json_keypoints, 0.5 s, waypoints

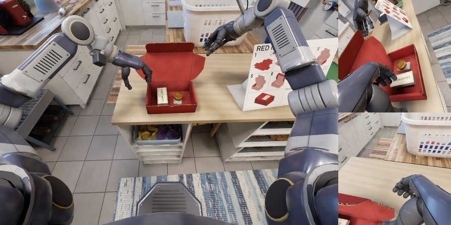R 666 -173 1129, -11 58 -81, 98 -5 -17, 67, tips 15 6 125, 21 87 126, 4 88 126, -13 88 121, -28 90 109. L 502 122 1074, -5 -5 -100, -41 91 -3, 63, tips 15 -8 125, 21 -85 126, 4 -85 125, -13 -86 122, -28 -88 109. Base. Head 0 54. Camera 107 0 1424, 58 0 -81, 0 -100 0
{"right": {"points": [679.3, -242.0, 1226.5, 623.3, -170.3, 1137.0, 708.7, -174.8, 1122.0], "thumb": [15.0, 5.7, 124.6], "index": [20.7, 87.2, 125.5], "middle": [3.8, 87.7, 125.6], "ring": [-12.7, 88.1, 121.4], "little": [-27.6, 90.4, 108.6]}, "left": {"points": [508.1, 128.2, 1193.7, 485.4, 159.8, 1072.9, 519.3, 84.4, 1075.1], "thumb": [15.0, -7.6, 124.6], "index": [21.3, -85.3, 125.6], "middle": [4.0, -85.4, 125.3], "ring": [-12.6, -85.7, 121.6], "little": [-27.6, -88.2, 109.0]}, "base": [0.0, 0.0, 0.000], "head": [-0.001, 0.947]}

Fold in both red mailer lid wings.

{"right": {"points": [679.0, -241.5, 1226.7, 623.0, -169.8, 1137.2, 708.4, -174.4, 1122.3], "index": [20.6, 86.7, 125.5], "middle": [3.7, 87.9, 125.6], "ring": [-12.7, 87.8, 121.4], "little": [-27.5, 90.8, 108.6]}, "left": {"points": [536.9, 193.3, 1220.0, 485.7, 187.7, 1103.9, 553.6, 139.8, 1106.1], "thumb": [14.9, -7.1, 124.7], "index": [21.3, -85.8, 125.6], "middle": [4.1, -85.2, 125.3], "ring": [-12.6, -85.9, 121.7]}, "base": [-0.1, 0.0, 0.000]}
